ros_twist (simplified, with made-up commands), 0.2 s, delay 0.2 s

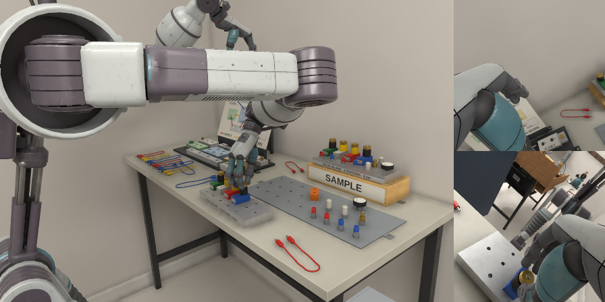R 549 -58 946, -7 1 -100, -98 -19 7, 26, tips 21 35 153, 33 81 154, 9 81 154. L 753 159 1326, 0 0 -100, -100 0 0, 119, tips 22 14 152, 30 -130 154, 6 -130 154. Camera -126 -869 1372, 58 76 -29, 78 -62 -7

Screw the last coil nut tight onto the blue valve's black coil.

right_twist: {linear: {x: 0.000, y: 0.000, z: 0.000}, angular: {x: 0.01, y: -0.01, z: 2.20}}
right_gripper: {position: 0.026}
right_thumb: {thumb_x: 0.000, thumb_y: 0.000, thumb_z: 0.000}
right_index: {index_x: 0.000, index_y: 0.000, index_z: 0.000}
right_middle: {middle_x: 0.000, middle_y: 0.000, middle_z: 0.000}
left_twist: {linear: {x: 0.000, y: 0.000, z: 0.000}, angular: {x: 0.00, y: 0.00, z: 0.00}}
left_gripper: {position: 0.119}
left_thumb: {thumb_x: 0.000, thumb_y: 0.000, thumb_z: 0.000}
left_index: {index_x: 0.000, index_y: 0.000, index_z: 0.000}
left_middle: {middle_x: 0.000, middle_y: 0.000, middle_z: 0.000}
